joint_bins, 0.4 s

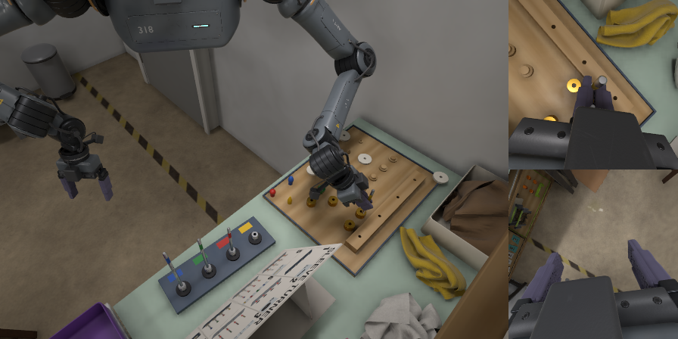R joints 56 72 -93 134 -62 -45 151, 303 -301 893, 25 -5 -97, -18 -98 0, 94. L joints 1 48 -35 105 41 -95 75, 405 469 869, 14 62 -77, 98 -22 0, 7. Torso joints 495. Base. Camera 874 127 1632, -63 4 -77, 9 100 -2

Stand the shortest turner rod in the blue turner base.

128 128 128 128 128 128 128 255 170 137 54 152 100 124 167 0 128 128 128 128
